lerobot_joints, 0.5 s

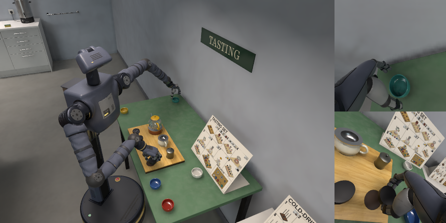R joints 38 25 -79 117 12 -76 55, 390 29 77, 0 0 -100, 86 51 0, 48, tips 16 15 124, 24 78 125, 6 79 125, -10 43 56, -22 42 51. L joints 22 92 -90 53 119 -8 33, 207 859 68, 0 0 -100, -32 -95 0, 87, tips 15 4 124, 24 -97 126, 6 -98 125, -10 -40 66, -21 -39 59. Torso joints 781. Base. Camera 919 -912 1186, -34 75 -56, 91 41 0
{"right_j1.pos": 37.9, "right_j2.pos": 24.5, "right_j3.pos": -78.9, "right_j4.pos": 117.2, "right_j5.pos": 12.5, "right_j6.pos": -76.0, "right_j7.pos": 54.9, "right_grip.pos": 50, "right_thumb_x.pos": 15.5, "right_thumb_y.pos": 15.1, "right_thumb_z.pos": 124.3, "right_index_x.pos": 23.9, "right_index_y.pos": 78.2, "right_index_z.pos": 125.3, "right_middle_x.pos": 6.3, "right_middle_y.pos": 78.5, "right_middle_z.pos": 125.1, "right_ring_x.pos": -9.9, "right_ring_y.pos": 42.9, "right_ring_z.pos": 55.8, "right_little_x.pos": -21.9, "right_little_y.pos": 42.2, "right_little_z.pos": 51.0, "left_j1.pos": 21.9, "left_j2.pos": 92.3, "left_j3.pos": -89.7, "left_j4.pos": 53.5, "left_j5.pos": 118.9, "left_j6.pos": -8.0, "left_j7.pos": 33.2, "left_grip.pos": 90, "left_thumb_x.pos": 14.9, "left_thumb_y.pos": 4.0, "left_thumb_z.pos": 124.5, "left_index_x.pos": 24.1, "left_index_y.pos": -97.5, "left_index_z.pos": 125.7, "left_middle_x.pos": 6.0, "left_middle_y.pos": -98.2, "left_middle_z.pos": 125.5, "left_ring_x.pos": -9.8, "left_ring_y.pos": -40.2, "left_ring_z.pos": 66.2, "left_little_x.pos": -21.0, "left_little_y.pos": -38.7, "left_little_z.pos": 59.4, "t1.pos": 781.4, "forward.pos": 0.0, "left.pos": 0.0, "turn_left.pos": 0.0}

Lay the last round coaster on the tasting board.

{"right_j1.pos": 34.5, "right_j2.pos": 23.0, "right_j3.pos": -81.8, "right_j4.pos": 115.5, "right_j5.pos": 7.3, "right_j6.pos": -74.9, "right_j7.pos": 57.1, "right_grip.pos": 35, "right_thumb_x.pos": 16.8, "right_thumb_y.pos": 34.2, "right_thumb_z.pos": 121.2, "right_index_x.pos": 22.8, "right_index_y.pos": 68.3, "right_index_z.pos": 124.1, "right_middle_x.pos": 6.3, "right_middle_y.pos": 68.6, "right_middle_z.pos": 123.0, "right_ring_x.pos": -10.0, "right_ring_y.pos": 43.1, "right_ring_z.pos": 55.6, "right_little_x.pos": -21.4, "right_little_y.pos": 41.8, "right_little_z.pos": 51.0, "left_j1.pos": 22.0, "left_j2.pos": 92.2, "left_j3.pos": -89.8, "left_j4.pos": 53.4, "left_j5.pos": 119.2, "left_j6.pos": -8.0, "left_j7.pos": 32.9, "left_grip.pos": 91, "left_thumb_x.pos": 15.0, "left_thumb_y.pos": 4.0, "left_thumb_z.pos": 124.5, "left_index_x.pos": 24.1, "left_index_y.pos": -97.6, "left_index_z.pos": 125.6, "left_middle_x.pos": 5.9, "left_middle_y.pos": -98.4, "left_middle_z.pos": 125.5, "left_ring_x.pos": -9.8, "left_ring_y.pos": -40.3, "left_ring_z.pos": 66.3, "left_little_x.pos": -20.7, "left_little_y.pos": -38.8, "left_little_z.pos": 59.4, "t1.pos": 781.4, "forward.pos": 0.0, "left.pos": 0.0, "turn_left.pos": 0.0}
